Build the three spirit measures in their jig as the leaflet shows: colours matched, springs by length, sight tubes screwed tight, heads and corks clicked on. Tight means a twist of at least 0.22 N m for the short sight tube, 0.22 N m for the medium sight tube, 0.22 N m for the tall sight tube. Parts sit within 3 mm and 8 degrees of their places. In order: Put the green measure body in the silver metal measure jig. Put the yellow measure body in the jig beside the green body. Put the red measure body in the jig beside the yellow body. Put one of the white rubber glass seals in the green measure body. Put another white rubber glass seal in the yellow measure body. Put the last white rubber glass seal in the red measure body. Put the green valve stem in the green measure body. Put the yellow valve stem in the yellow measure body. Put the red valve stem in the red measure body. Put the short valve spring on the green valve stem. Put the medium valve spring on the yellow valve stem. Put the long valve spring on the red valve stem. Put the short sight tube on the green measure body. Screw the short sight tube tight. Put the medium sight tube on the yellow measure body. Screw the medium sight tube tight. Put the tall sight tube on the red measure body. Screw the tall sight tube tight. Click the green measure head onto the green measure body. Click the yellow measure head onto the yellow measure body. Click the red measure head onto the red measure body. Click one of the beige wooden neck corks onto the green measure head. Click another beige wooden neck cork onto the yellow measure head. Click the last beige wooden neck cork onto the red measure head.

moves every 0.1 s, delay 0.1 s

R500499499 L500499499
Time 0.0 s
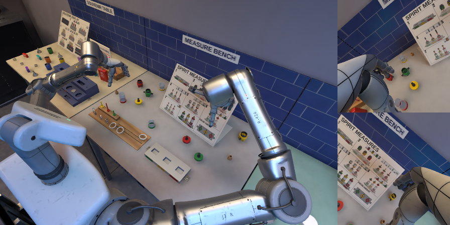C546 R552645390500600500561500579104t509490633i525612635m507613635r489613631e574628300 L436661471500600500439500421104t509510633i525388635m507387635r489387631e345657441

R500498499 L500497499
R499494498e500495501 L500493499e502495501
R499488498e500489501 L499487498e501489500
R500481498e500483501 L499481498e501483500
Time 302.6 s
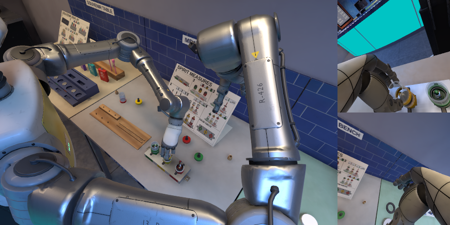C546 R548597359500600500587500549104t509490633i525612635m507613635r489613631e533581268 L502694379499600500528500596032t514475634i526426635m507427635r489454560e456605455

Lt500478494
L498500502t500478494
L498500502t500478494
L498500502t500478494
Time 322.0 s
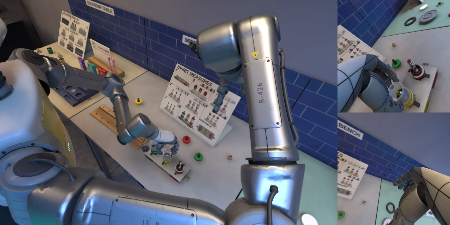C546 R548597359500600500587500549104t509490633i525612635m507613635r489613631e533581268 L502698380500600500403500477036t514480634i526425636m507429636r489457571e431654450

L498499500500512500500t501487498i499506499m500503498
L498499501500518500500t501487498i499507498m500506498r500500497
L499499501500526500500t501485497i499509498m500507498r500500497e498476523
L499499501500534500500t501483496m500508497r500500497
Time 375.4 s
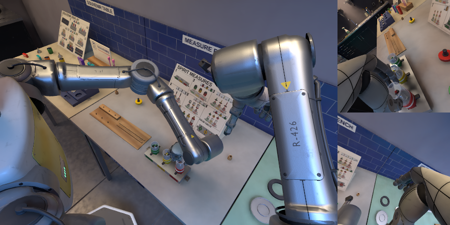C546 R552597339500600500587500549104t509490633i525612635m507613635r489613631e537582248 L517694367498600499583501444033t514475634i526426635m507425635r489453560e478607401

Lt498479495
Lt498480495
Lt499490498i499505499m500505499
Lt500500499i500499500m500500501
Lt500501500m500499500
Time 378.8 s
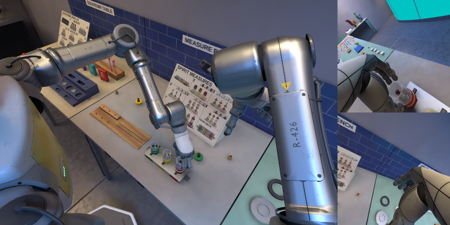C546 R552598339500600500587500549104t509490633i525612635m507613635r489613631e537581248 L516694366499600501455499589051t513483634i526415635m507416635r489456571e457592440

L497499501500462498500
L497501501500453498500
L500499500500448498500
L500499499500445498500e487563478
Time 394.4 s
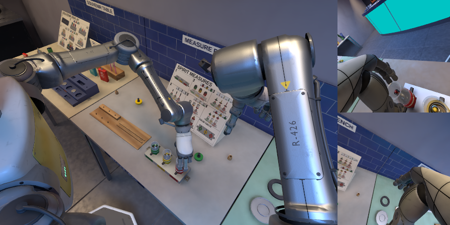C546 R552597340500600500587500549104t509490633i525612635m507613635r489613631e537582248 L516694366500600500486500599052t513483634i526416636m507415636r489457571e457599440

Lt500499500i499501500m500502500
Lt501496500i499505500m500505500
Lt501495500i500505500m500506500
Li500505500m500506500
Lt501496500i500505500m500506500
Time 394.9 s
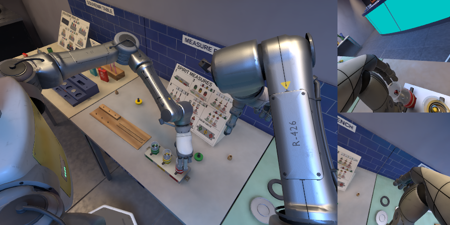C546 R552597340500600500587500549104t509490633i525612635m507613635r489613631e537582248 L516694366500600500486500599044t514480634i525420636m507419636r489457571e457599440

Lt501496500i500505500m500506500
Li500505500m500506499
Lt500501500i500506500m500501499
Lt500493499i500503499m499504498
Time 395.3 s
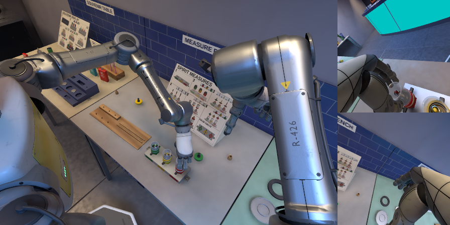C546 R552597340500600500587500549104t509490633i525612635m507613635r489613631e537582248 L516694366500600500486500599036t514478634i526425636m507425636r489457571e457599440

Lt501483496i499505498m499507497r500500497
Lt502474493i499509497m499511496
L498499501500501500500t502476494r500500497
L498499500500503500500t502478494i499511497m500512496r500500497
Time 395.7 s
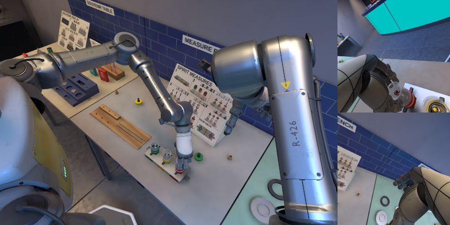C546 R552597340500600500587500549104t509490633i525612635m507613635r489613631e537582248 L516694366500600500486500599034t514476634i526426635m506426635r489456569e457599440

L499499500500504500500t501478494r500500497
L499498500500506500500t501478494i498511497r500500497
L499498500500510500500t501478494r500499497
L498499500500515500500t501478494r500499497
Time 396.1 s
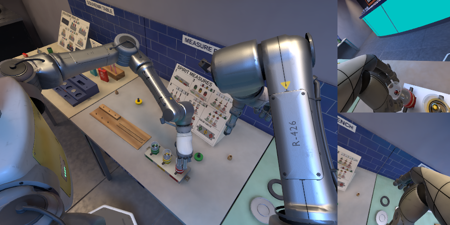C546 R552597340500600500587500549104t509490633i525612635m507613635r489613631e537582248 L516694366500600500491500600033t514475634i526426635m507426635r489456565e457601439

L498499500500522500500t501478494r500499497
L498499500500529500500t501478494e515515480
L499499500500538500500t501478494r500499498
L499499500500544500500t501478495r499498499
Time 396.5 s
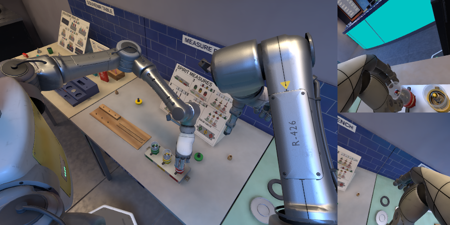C546 R552597340500600500587500549104t509490633i525612635m507613635r489613631e537582248 L516694366501600499521500598033t514475634i526426635m507426635r489455561e459607435

L498499500501547500500t501478495e529507458
L498499500501548500500t501478494
L498499499501549500500t501478494
L498499500501549500500t501478494m500511497e522502457
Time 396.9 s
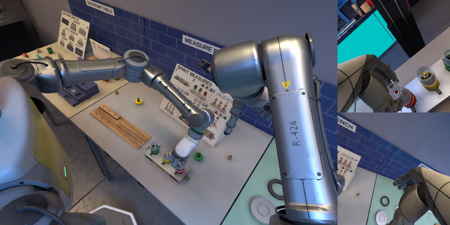C546 R552597340500600500587500549104t509490633i525612635m507613635r489613631e537581248 L516694366501600498576500565033t514476634i526426635m507426635r489453560e469610421

L499499500502548500500t501478494
L498499501502548500500t501478494e517497464
L498499500502549500500t501478494
L498499500501549500500t501478494
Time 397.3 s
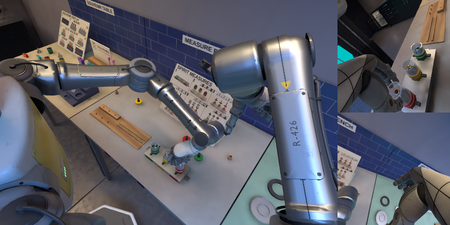C546 R552597340500600500587500549104t509490633i525612635m507613635r489613631e537581248 L516694366500600498600500502033t514475634i526426635m507426635r488453560e475609407

L499499501501548500500t501478494e507492483
L499499501501547499500t501478494
L499499501501533499500t501478494
L498499500501515499500t500478494
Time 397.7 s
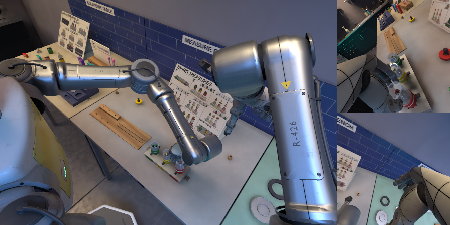C546 R552597340500600500587500549104t509490633i525612635m507613635r489613631e537582248 L516694366499600499579500439033t514475634i526426635m507426636r488453560e478606401

Lt500478494
Lt500478494
Lt500481496i499510498m500510497
Lt500492499i499504499m500504499
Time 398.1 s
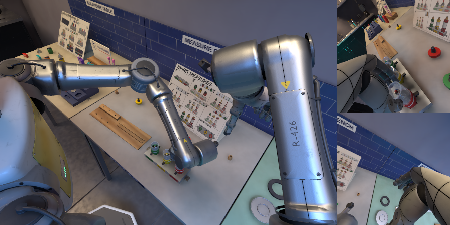C546 R552597340500600500587500549104t509490633i525612635m507613635r489613631e537582248 L516694366499600499570500429033t514475634i526426635m507426636r488453560e478605401

Lt500501500i499500500m499500500
Li500499500m500499500
Li500499500m500499500
Lt500500499i500499500m500499500
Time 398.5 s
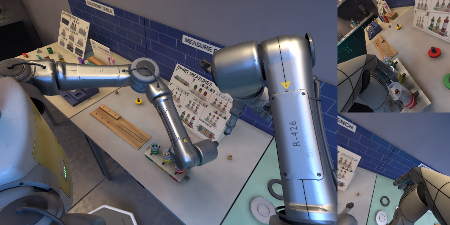C546 R552597340500600500587500549104t509490633i525612635m507613635r489613631e537582248 L516694366500600500570500429037t514478634i525425635m506425636r488453560e478605401

Lt500501500i500498500m500498500
Lt499505500i500494500m500492500r500501502
Lt499507500i500492500m500491499r500501505
Lt499505500r500501506
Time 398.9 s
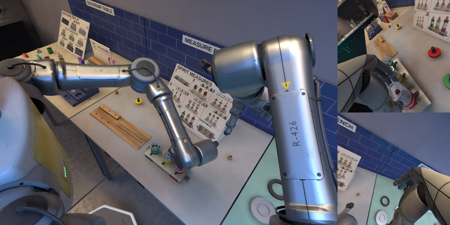C546 R552597340500600500587500549104t509490633i525612635m507613635r489613631e537582248 L516694366500600500570500429042t514480634i526422635m507421636r488454561e478605401

Lt500501500m500498500r500501506
Lr501501505
Lr501502504
L499499501
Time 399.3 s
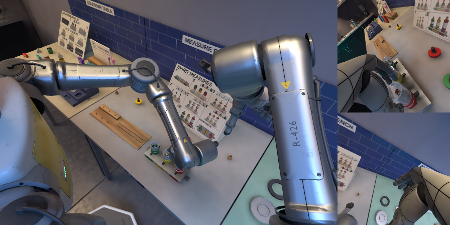C546 R552597340500600500587500549104t509490633i525612635m507613635r489613631e537582248 L516694366500600500570500429052t513484634i526416635m507415635r489455569e478605401

L499499502500498500500
L499499502500482500500
L499499501500461500500e498510500
L499499500500448500500
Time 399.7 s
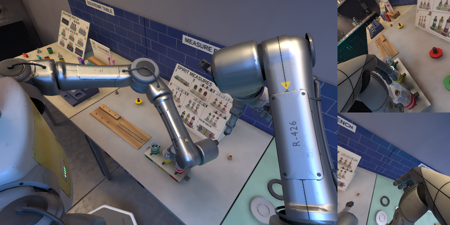C546 R552597339500600500587500549104t509490633i525612635m507613635r489613631e537582248 L516694367500600500577500436052t513483634i526416635m507415636r490457571e478606401

L498499500500445500500e494510512
L497500501500444500500
L498499501499444500500e487505529
L498499501499444500500
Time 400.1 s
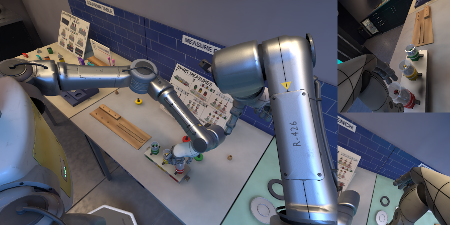C546 R553597340500600500587500549104t509490633i525612635m507613635r489613631e537582248 L516694367500600500600500506052t513483634i526416635m507415636r490457571e475610407

L498498501499444500500e477501542
L498498501499444500500
L498498501499444499500e472495545
L499499500499444499500
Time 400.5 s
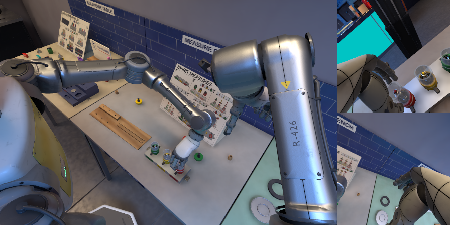C546 R552597340500600500587500549104t509490633i525612635m507613635r489613631e537581248 L516694367500600501565500576052t513483634i526416635m507415636r490457571e467610424

L499499500499444499500e473484537
L498499500498454499500
L497498500498468498500
L498498499499476498500e497478506
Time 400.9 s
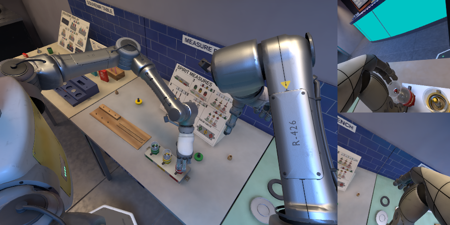C546 R552597340500600500587500549104t509490633i525612635m507613635r489613631e537581248 L516695367499600501496499600052t513483634i526416635m507415636r490457571e457603438

L499499500500478499500e506466497
L499499500500478499500e507469496
Re501504503 L497499499499479499500e494499507
L495498497499479499500
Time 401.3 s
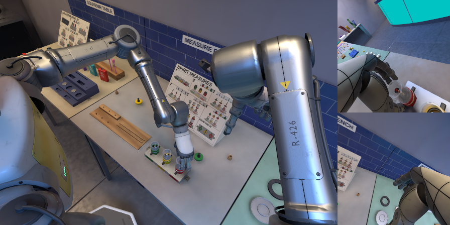C546 R552597340500600500587500549104t509490633i525612635m507613635r489613631e537582248 L517695367500600501463499593052t513483634i526416635m507415636r490457571e458591438

L495500499499478499500
L497500501500477499500
L499500501500476499500
L499500499500467499500
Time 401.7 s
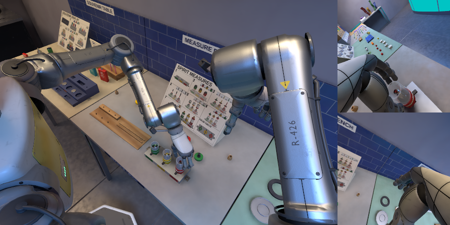C546 R552597340500600500587500549104t509490633i525612635m507613635r489613631e537582248 L516694366499600500436499577052t513483634i526416635m507415636r490457571e448607446

L499500499500456499500
L499498501500463498500
L499498501501482498500
hold
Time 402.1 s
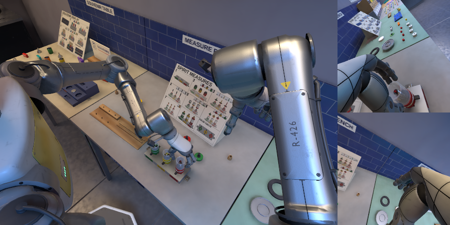C546 R552597340500600500587500549104t509490633i525612635m507613635r489613631e537582248 L516694366499600499407500537052t513483634i526416635m507415636r490457571e439629445

hold
hold
L499499500
hold
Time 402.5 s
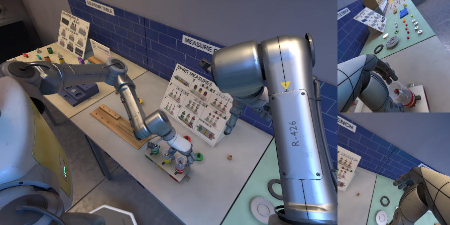C546 R552597340500600500587500549104t509490633i525612635m507613635r489613631e537582248 L516694367500600500406500533052t513483634i526416635m507415636r490457571e438631445

L499499499
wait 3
Lt500497500i500503500m500503500
Lt501495500i500505500m500505500
Li500505500m500505500
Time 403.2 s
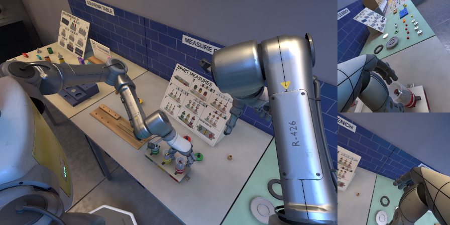C546 R552597340500600500587500549104t509490633i525612635m507613635r489613631e537582248 L517694366500600501406500533050t513483634i526416635m507416636r490457571e439631445

Lt501496500i500505500m500505500
Li500505500m500505500
Lt500497501i500505500m500506500
Lt501497501i500505500m500506500
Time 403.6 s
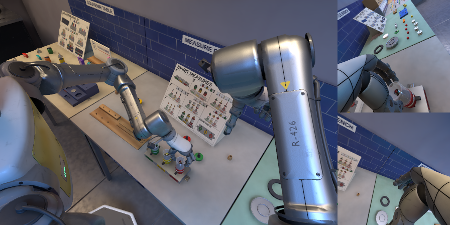C546 R552597340500600500587500549104t509490633i525612635m507613635r489613631e537582248 L517694366500600501406500533038t514478634i526423635m507423636r490457571e439631445

Lt500499500i500501500m500501500
Lt501489498i499504499m500504498r500500499
Lt502480495i499508498m500508497r500500497
L498500500500501500500t502477494i499511497m500511496
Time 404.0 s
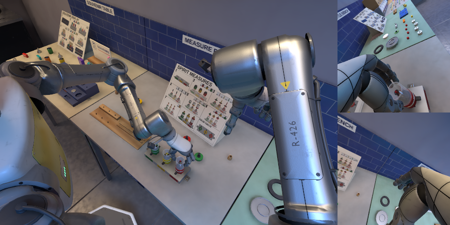C546 R552597340500600500587500549104t509490633i525612635m507613635r489613631e537582248 L517694366500600501406500533036t514477634i526425636m507425636r490457571e439631445

L499500500500502500500t502478494r500500497
L499499500500503500500t502477494i498513497m500513496r500500497
L498499500500505500500t502477494r500500497
L498499500500508500500t502477494m499512496r500500497
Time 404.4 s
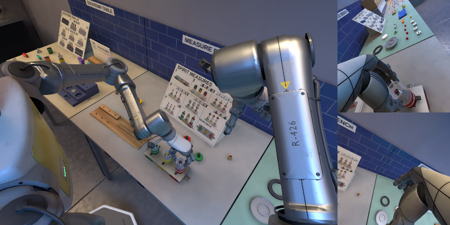C546 R552597340500600500587500549104t509490633i525612635m507613635r489613631e537582248 L517694366500600501407500536033t514475634i526426635m507426635r490457567e439630445

L498499500500512500500t502477494r500499497
L499500500500518500500t502477494r500499497
L498500500500526500500t502477494e514463505
L498500500499532501500t502477494r500499498
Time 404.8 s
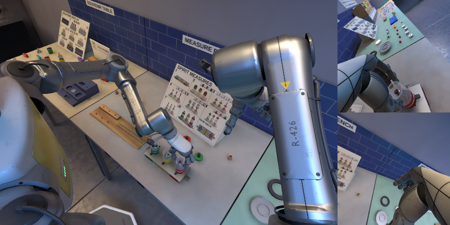C546 R552597340500600500587500549104t509490633i525612635m507613635r489613631e537582248 L516694366501600501414500551033t514475634i526426636m506427635r490456563e440625446

L498500500499533501500t502477494
L498500500499532501500t502477494r499498499
L499500501500524500500t501477494
L500499502500512500500t501477494
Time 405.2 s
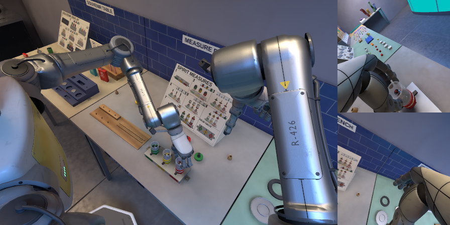C546 R552597340500600500587500549104t509490633i525612635m507613635r489613631e537582248 L516694366500600500446500584033t514475634i526426636m506427635r489454561e451602445

Lt501477494
Lt501477494
Lt501477494
Lt501477494
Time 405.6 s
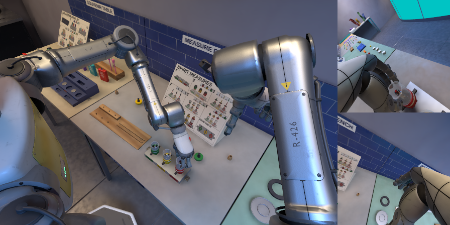C546 R552597340500600500587500549104t509490633i525612635m507613635r489613631e537582248 L517694366500600500455500589033t514475634i526426636m506427635r489454560e456593441

Lt501477494
L497500499t501477494
Lt501477494m500510497
Lt501477494
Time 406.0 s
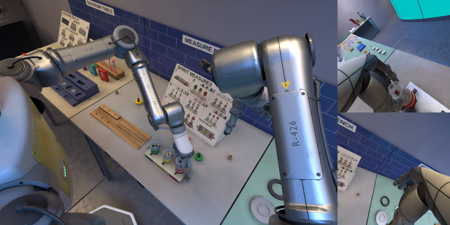C546 R552597340500600500587500549104t509490633i525612635m507613635r489613631e537582248 L517694366500600500455500589033t514475634i526426636m506427635r489454560e456593441

Lt501477494
Lt501477493
Lt500482496i499510498m500508498
Lt500494499i500503499m500503499
Lt500501500i499500500m500500499
Li500499500m500499500
Lt500501500
Li500499500m500499500
Lt500502500i500497500m500497500
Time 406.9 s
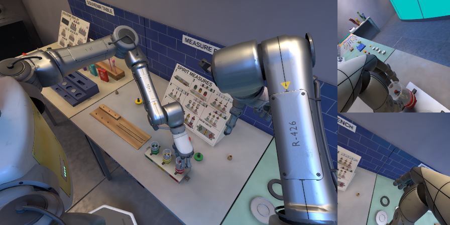C546 R552597340500600500587500549104t509490633i525612635m507613635r489613631e537582248 L516694366500600500455500589037t514477634i526424636m506425636r489454560e456593441

Lt499506500i500492500m500491500r500501503
Lt499507500i500492500m501490500r500501506
Lt499504500m501494500
Lt500501500i500499500r500501506
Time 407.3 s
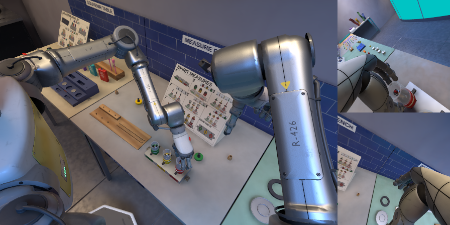C546 R552597340500600500587500549104t509490633i525612635m507613635r489613631e537582248 L516695366500600500455500589051t513483634i526416636m506415636r489455565e456594441

Lr501502505
hold
Lr500501502
Lr500500501
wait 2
